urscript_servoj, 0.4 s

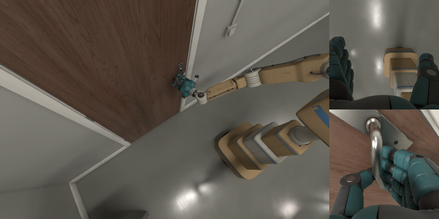R joints 9 37 59 -40 -64 -115, 430 -813 957, 10 -95 -29, -60 17 -78, 0, tips 0 -12 179, 43 3 182, 14 3 182, -14 3 182, -43 3 182. L joints 49 13 55 14 -103 97, 654 241 995, 0 0 -100, 0 -100 0, 156, tips 0 97 180, 43 -93 183, 14 -93 183, -14 -93 183, -43 -93 183. Torso joints 680. Camera 826 -314 1934, -18 -33 -93, -83 56 -4
servoj([0.1568, 0.6528, 1.0342, -0.6959, -1.1229, -2.0110]) # right
rq_move(255) # right
set_thumb([0.000, -0.012, 0.179]) # right
set_index([0.043, 0.003, 0.182]) # right
set_middle([0.014, 0.003, 0.182]) # right
set_ring([-0.014, 0.003, 0.182]) # right
set_little([-0.043, 0.003, 0.182]) # right
servoj([0.8536, 0.2185, 0.9653, 0.2512, -1.7891, 1.6902]) # left
rq_move(0) # left
set_thumb([0.000, 0.097, 0.180]) # left
set_index([0.043, -0.093, 0.183]) # left
set_middle([0.014, -0.093, 0.183]) # left
set_ring([-0.014, -0.093, 0.183]) # left
set_little([-0.043, -0.093, 0.183]) # left
set_torso([0.680])

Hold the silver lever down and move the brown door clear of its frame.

servoj([0.1528, 0.6349, 1.0511, -0.7041, -1.1606, -2.0203]) # right
set_thumb([0.000, 0.006, 0.170]) # right
set_index([0.043, -0.003, 0.179]) # right
set_middle([0.014, -0.003, 0.179]) # right
set_ring([-0.014, -0.003, 0.179]) # right
set_little([-0.043, -0.003, 0.179]) # right
servoj([0.8536, 0.2180, 0.9662, 0.2506, -1.7901, 1.6908]) # left
